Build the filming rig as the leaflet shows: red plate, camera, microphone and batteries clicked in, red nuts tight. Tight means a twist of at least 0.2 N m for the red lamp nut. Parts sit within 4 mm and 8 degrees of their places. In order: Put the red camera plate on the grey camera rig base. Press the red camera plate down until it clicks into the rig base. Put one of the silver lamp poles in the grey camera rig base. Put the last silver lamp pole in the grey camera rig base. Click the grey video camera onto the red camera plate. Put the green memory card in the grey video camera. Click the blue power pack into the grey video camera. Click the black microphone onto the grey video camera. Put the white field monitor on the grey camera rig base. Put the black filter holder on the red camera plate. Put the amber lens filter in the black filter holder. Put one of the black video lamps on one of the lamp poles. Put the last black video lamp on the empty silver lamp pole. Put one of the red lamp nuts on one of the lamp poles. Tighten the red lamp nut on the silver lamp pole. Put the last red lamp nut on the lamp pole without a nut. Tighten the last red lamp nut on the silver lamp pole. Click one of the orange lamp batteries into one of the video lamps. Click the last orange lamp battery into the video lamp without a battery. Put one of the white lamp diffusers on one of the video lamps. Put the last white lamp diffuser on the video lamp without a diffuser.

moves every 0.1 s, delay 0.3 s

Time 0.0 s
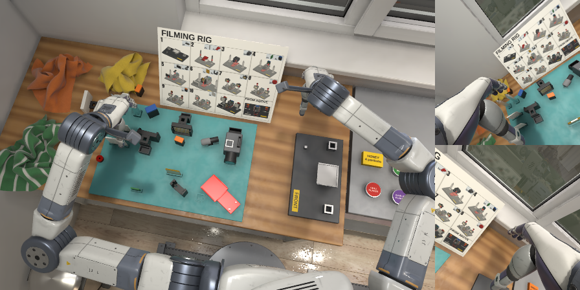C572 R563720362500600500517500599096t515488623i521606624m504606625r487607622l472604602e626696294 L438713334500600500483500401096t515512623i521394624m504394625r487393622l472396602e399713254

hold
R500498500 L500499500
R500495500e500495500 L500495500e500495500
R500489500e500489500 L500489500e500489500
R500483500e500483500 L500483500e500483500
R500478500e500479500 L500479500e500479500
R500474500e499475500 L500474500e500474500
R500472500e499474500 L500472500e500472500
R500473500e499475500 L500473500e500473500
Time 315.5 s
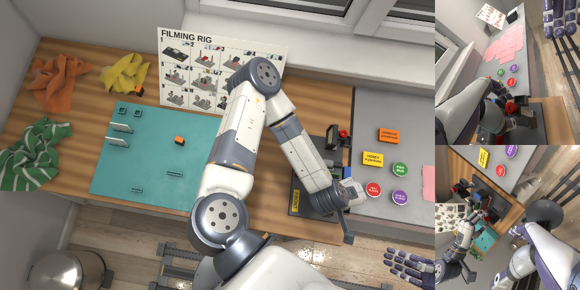C572 R616719249405496532504597524096t515488623i521606624m504606625r487607622l472604602e650683146 L593747287500600499408499460036t515479624i524428626m506428625r490460562l479461557e521672343

L499500499501444501500r500500502e537525469
L500500498501444501500e545500474
L501500498501447501500e547478481
L502500499501464500500e534477488
hold
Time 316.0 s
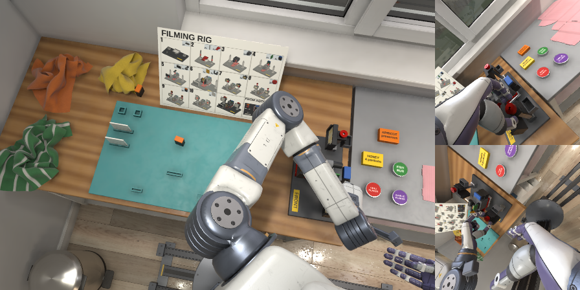C572 R616718249405496532504597524096t515488623i521606624m504606625r487607622l472604602e650683146 L592747287500600499485499401036t515479624i524428626m506427625r490460566l479461559e541688329

hold
L499500501500500501500
hold
hold
L500500499t500495500i500506500m500505500
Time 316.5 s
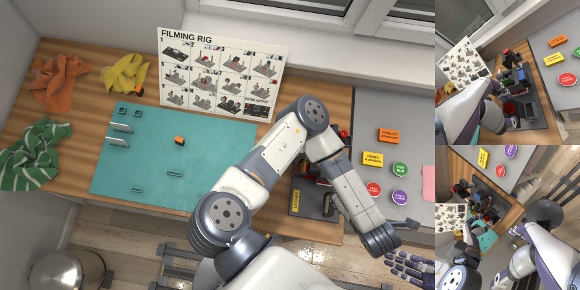C572 R616719249405496532504597524096t515488623i521606624m504606625r487607622l472604602e650683146 L593747287500600500516500401036t515479624i524428626m506427625r490460566l479461559e550683326

L499501500500501500500
L498501500500502500500t500495500i500506500m500505500
L499501501500503500500t500496500i500506500m500505500
L499500500500505500500t500496500i500506500m500505500
L500500500500510500500t500496500i500506500m500505500
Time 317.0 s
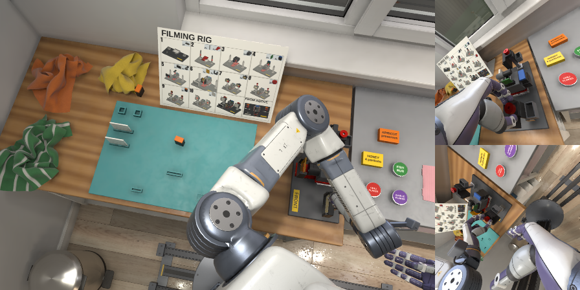C572 R616719249405496532504597524096t515488623i521606624m504606625r487607622l472604602e650683146 L593747287500600500516500401027t515475624i524433626m506432625r490460566l479461559e550683326

L500500500500520500500t500501500i500502499m500505500
L500500500500531500500t500499500i500503499m500501500e495479513
L500500501500544500500t500491497i499506498m500503498r500500499l500500499
L500499501499553500500t501482495i499509498m500505497r500500497l501500497e483463523
L500499500499558500500t501478493i498511497m500508496
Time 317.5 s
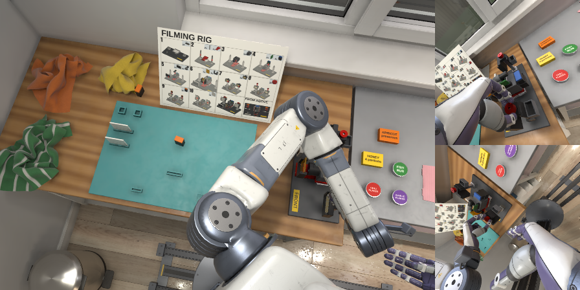C572 R616719249405496532504597524096t515488623i521606624m504606625r487607622l472604602e650683146 L593747287499600500496500400020t515473625i524438626m506438626r490460566l479461559e549681328

L500499500499560500500r500500497e471458524
L500499500499560500500i498512496m500508497r500500497l501500497e462465524
L500499500499561500500e452478523
L499500500499560499500r500500497e450487520
L499500501499561499500r500500497l500500498e465478513
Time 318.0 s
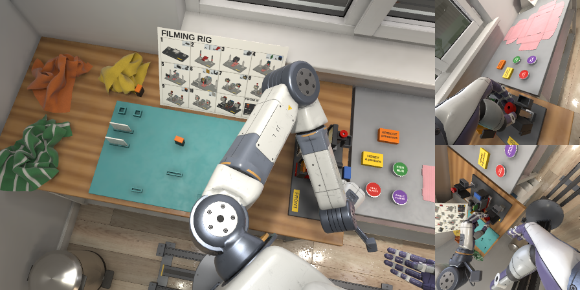C572 R616718249405496532504597524096t515488623i521606624m504606625r487607622l472604602e650683146 L593747287499600500420499441017t515470624i524439626m506439625r490460562l479461557e540665338

L499500500499561499500e493460503
L501500500499557500500e522447491
L502499501499537500500t502480494r500499498l500499499
L503499501499516500500
hold
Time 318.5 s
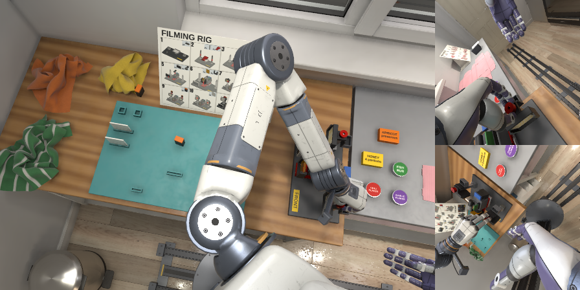C572 R616719249405496532504597524096t515488623i521606624m504606625r487607622l472604602e650683146 L592747287500600501410499544016t515470624i525439626m507439625r491460558l479461553e527646344

Lt503480493r499499499l500499499
hold
hold
Lr500498499l500499499
Lt501489497i498507498m499505498r500499500
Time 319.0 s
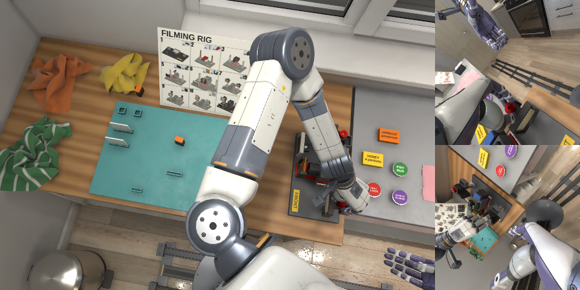C572 R616719249405496532504597524096t515488623i521606624m504606625r487607622l472604602e650683146 L592747287500600500418500557016t515470624i525439626m507439625r490459556l479459551e531641342

L501499500500499500500t500499500i500501500m500501500r500501500l500501500
L500499501500495500500t500502500i500498500m500498500l500501501
L500499500500490500500t500503500i500496500m501496500r500501500
L499500499500480500500t500508499i500488499m500491499r500500502l501500502
L499500499500465500500t500509500i499488499m500491500r500499504
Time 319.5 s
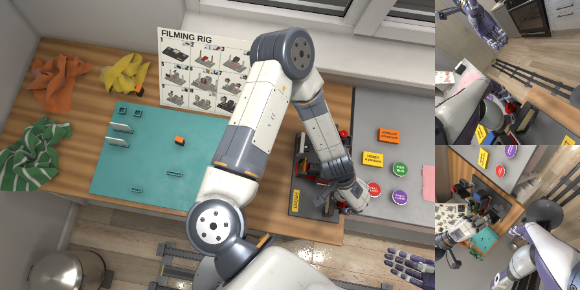C572 R616719249405496532504597524096t515488623i521606624m504606625r487607622l472604602e650683146 L593747287500600500417500556019t515472625i525439626m506438625r490459556l478459551e531641342

L499501500500451500500t500504500i499493499r500501505l501501505e469566506
L500500502501445500500i499499500r500501503l500501503
L501499501501444499500r500502503e510550489
L501499499501444499500r500500502l500500502
L501500498501444499500r500500502e533542478
